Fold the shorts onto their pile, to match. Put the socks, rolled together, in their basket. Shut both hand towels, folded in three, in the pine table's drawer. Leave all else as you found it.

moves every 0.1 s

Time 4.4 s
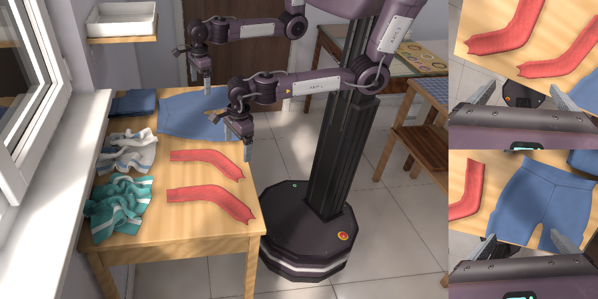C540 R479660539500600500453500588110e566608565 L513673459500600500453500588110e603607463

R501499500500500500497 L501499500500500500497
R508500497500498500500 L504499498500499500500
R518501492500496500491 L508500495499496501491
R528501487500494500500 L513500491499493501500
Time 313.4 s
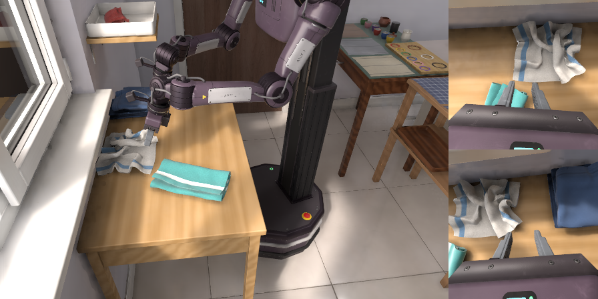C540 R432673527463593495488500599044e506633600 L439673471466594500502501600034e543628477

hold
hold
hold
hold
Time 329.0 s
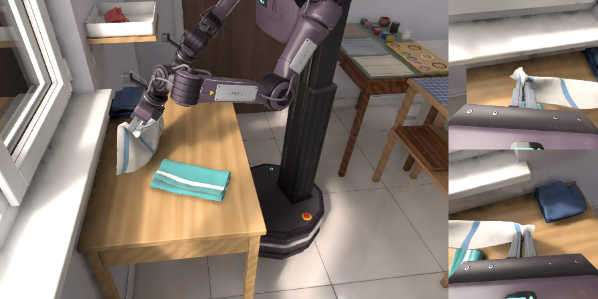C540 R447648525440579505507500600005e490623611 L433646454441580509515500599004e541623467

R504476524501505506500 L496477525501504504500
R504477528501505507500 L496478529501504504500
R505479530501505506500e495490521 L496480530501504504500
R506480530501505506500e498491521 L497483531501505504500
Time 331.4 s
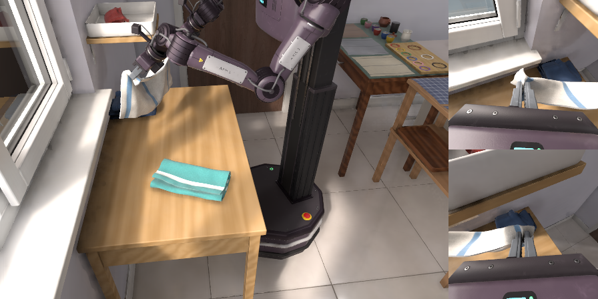C540 R448632577427566521527500596005e495597655 L425632506433571522531500595004e537627484

hold
hold
hold
hold
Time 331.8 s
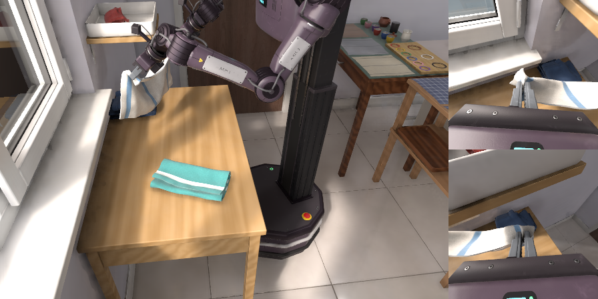C540 R448632577427566521527500596005e495597655 L425632506433571522531500595004e537627484

hold
hold
hold
hold
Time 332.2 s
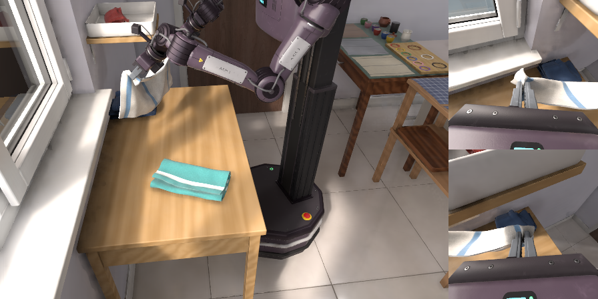C540 R448632577427566521527499596005e495597655 L425632506433571522531500595004e537627484

hold
hold
hold
hold
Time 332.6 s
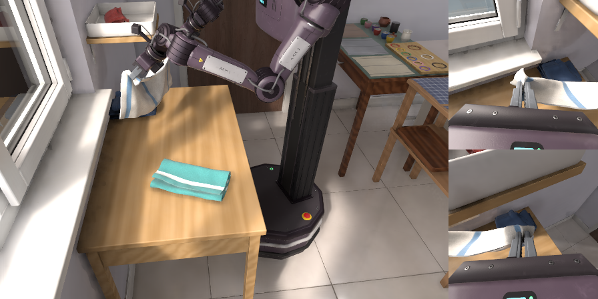C540 R448632577427566521527499596005e495597655 L425632506433571522531500595004e537627484

hold
hold
hold
hold
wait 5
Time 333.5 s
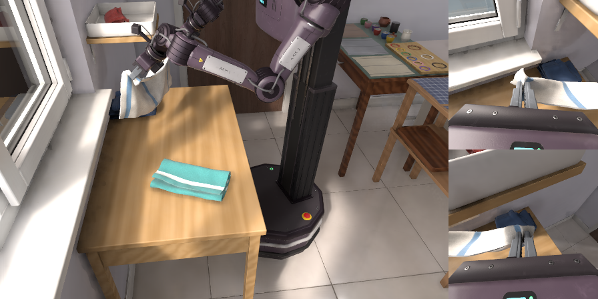C540 R448632577427566521527499596005e495597655 L425632506433571522531500595004e537627484

hold
hold
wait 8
R505505499499500499500 L504503499
R508511498499501498500 L507509498500500499500
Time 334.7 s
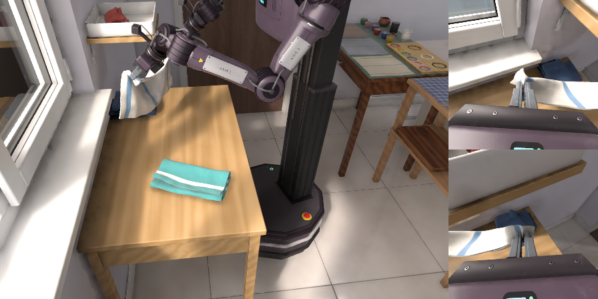C540 R449633577428566520527500596005e495597655 L425633506433571522531500595004e538627484

R510515497499501497500 L510514496499500498500
R510517496499501497500 L511518495499500498500
R511519497499501497500 L510520496499501497500
R511520497499501497500 L509520497499501497500
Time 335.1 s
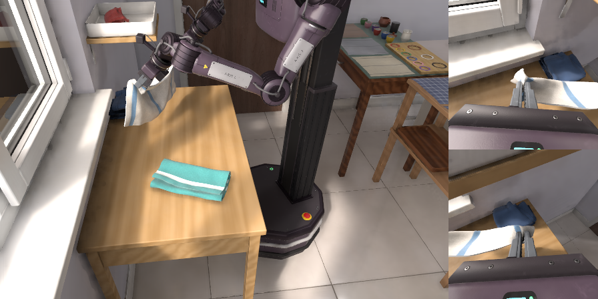C540 R453641575431570520528500596005e496599654 L429641505436574521531500595004e542629482

R511520497499500497500 L510519496499500497500
R512518497499500497500 L511519496499500498500
R514517496499500497500 L513518496499500498500
R515516495499500497500 L514517494499500497500
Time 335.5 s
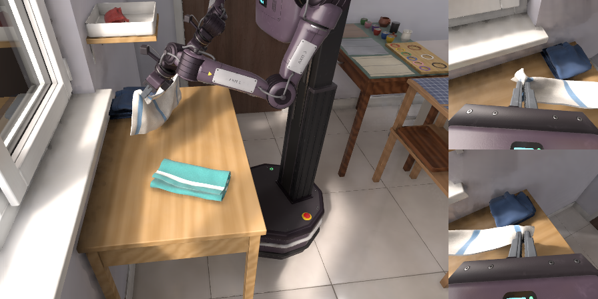C540 R457650574435573519528500596005e496600653 L433650503439577520531500595004e547631480

R516515495499500498500 L514516494499501497500
R517516495499500498500 L514516494499501497500
R517516495499500497500 L515516495
R517516495499500497500 L515515495500500498500
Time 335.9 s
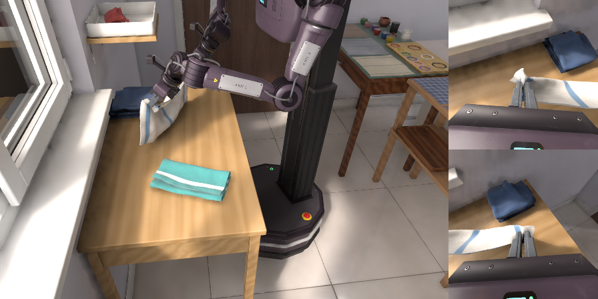C540 R464657572438576518529500596005e495602652 L439657501442579519531500595004e552633479

R517515494500500497500 L515515495499500497500
R516515494499500497500 L515515495499500497500
R516516495499500497500 L515516495499500497500
R516516495499500497500 L515515494499500497500
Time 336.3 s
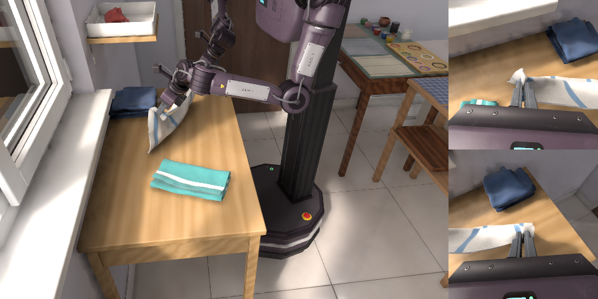C540 R471664570441579517528500596005e495605649 L445664499446582518531500595004e558634478

R517515495499500497500 L515515495499501497500
R517515495499500496500 L515514495499501497500
R516516495499500496500 L515515495498500496500
R516516495499500496500 L515515495498500496500
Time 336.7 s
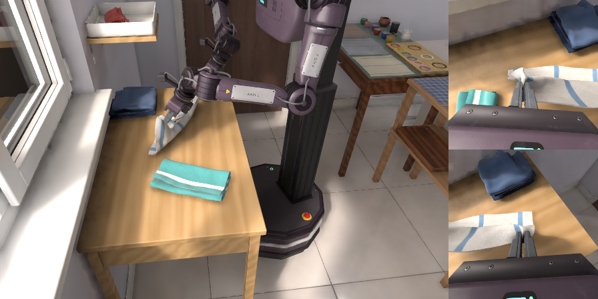C540 R478671568445582516528500596005e495608647 L452671497450585516531500595004e562635477

R515515495499500496500 L515515495499500496500
R515516495499500496500 L515516495499500496500
R516516495498500497500 L515516495499500497500
R516516495498500497500 L515515495499501497500
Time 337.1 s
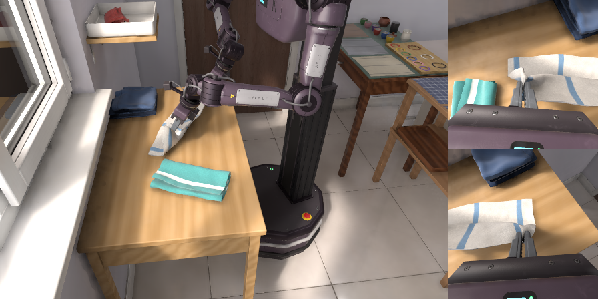C540 R484679566450585514528500596005e496611644 L458678495455588515530500595004e566635475

R516517495499500496500 L515515495498501496500
R517517495499500496500 L515516495498500496500
R516517495499500496500 L515517496499500496500
R515516495499500496500 L515517496499500496500
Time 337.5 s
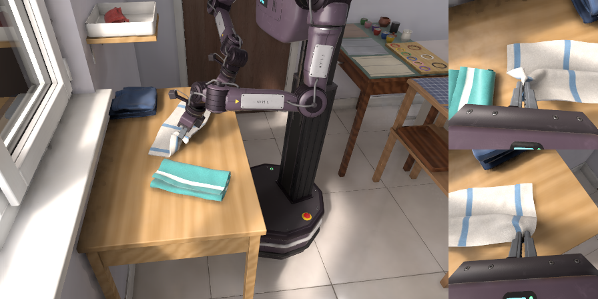C540 R490686564455588513528500596005e497614641 L464686493461591513531500595004e570635474

R516516496499500496500 L515516495499500496500
R516516495498500496500 L515516495499500496500
R516517496498500496500 L515516495498501496500
R516517495499500496500 L515516495498501497500
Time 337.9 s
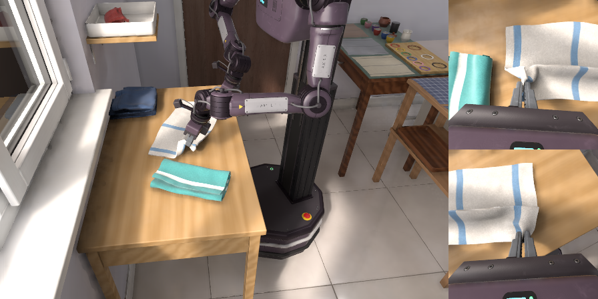C540 R497694562461591511528500596005e499617639 L471693491466594511531500595004e573635473

R515516495499500496500 L514516494499500497500
R514515496498500496500 L514515494499500496500
R512512497499500497500 L512512496499500496500
R509508498499500497500 L510508498499500497500
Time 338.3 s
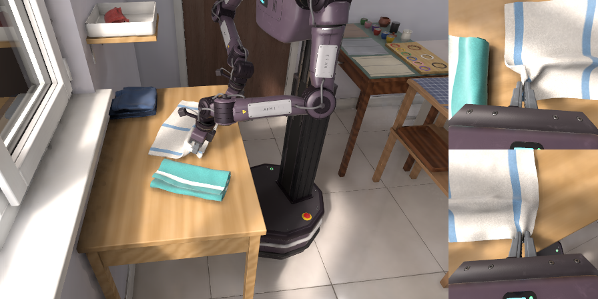C540 R503701560466593510528500596005e502620637 L476700488472595510531499595004e575634472

R506504499 L506504499
L502501500
hold
hold
hold
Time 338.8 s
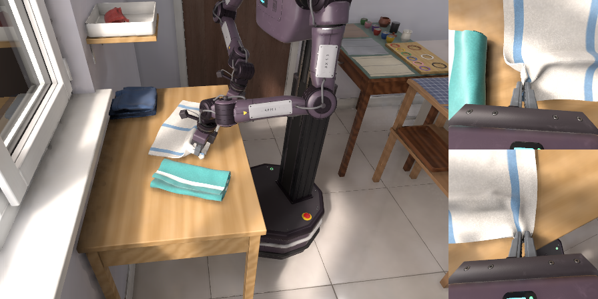C540 R504702560468594509528500596005e503621638 L477701488473596509531499595004e576634472

hold
R500500500 L500499500
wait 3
R500498501 L501496500
R501497501 L501493499
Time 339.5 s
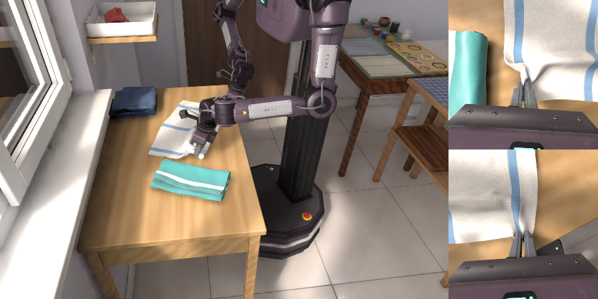C540 R504701560468594509528500596005e503621638 L477701488473596509531499595004e575634472

R502495500500500499500 L503491498499501499500
R502493500 L504490498499501498500
R502493500499500499500 L504489497
R501494500499500498500 L504490497500500498500
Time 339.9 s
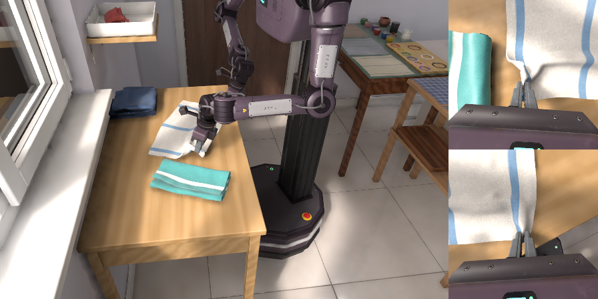C540 R504699559469595509528501596005e505620639 L478696487474596509531500595004e575635473

R501495500 L504492496499500498500
R502495499500500499500 L504493496498500498500
R502495499500500498500 L505494496499501497500
R504496499499500498500 L507495496499501496500
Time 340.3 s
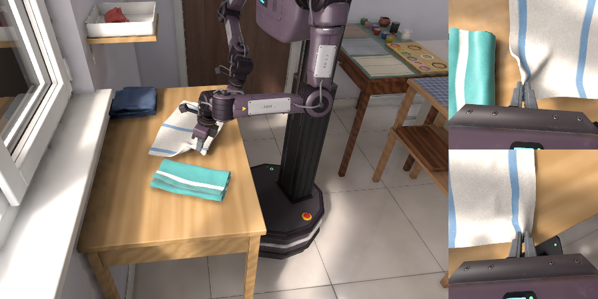C540 R505697559472596508528500596005e510621641 L480693485478597507531500595004e573636476

R504497499499499498500 L508495496499501496500
R503497499 L508496496498501496500
R504498499499499498500 L507498496499501497500
R504500499 L507500495499502497500e496502509
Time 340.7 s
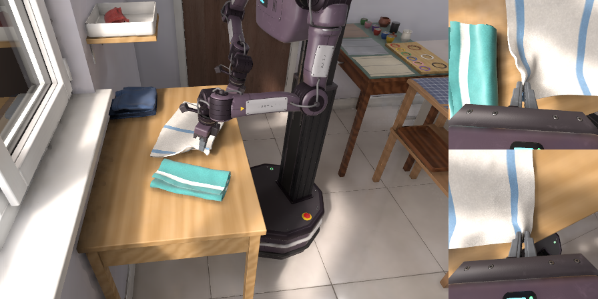C540 R506696558475597506527501596005e513622642 L483692483483598506532500595004e570636479

R504502499500500499500 L508503496e499502509
R503503499500500499500 L508506496499502498500e503501504
R504505499500499498500 L508508496
R504505499 L508509496499501499500
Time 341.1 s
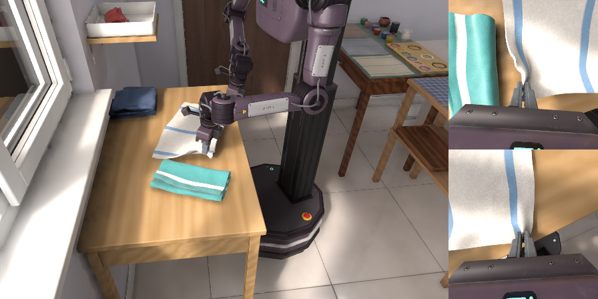C540 R507697558477597506526500597005e515623642 L486695481486599506534499594004e572637481

R504505499500499499500 L507508497499502499500
R502506499 L506508498
R502507500 L504509499
R502506500 L503509499
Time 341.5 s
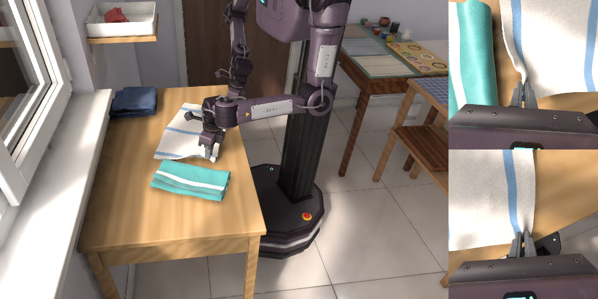C540 R508700557478597506525500597005e515623641 L488699481487599505536500593004e575636478

R502504501 L502507499
R502503501 L502504500
L501502500
R501501501 L501500500
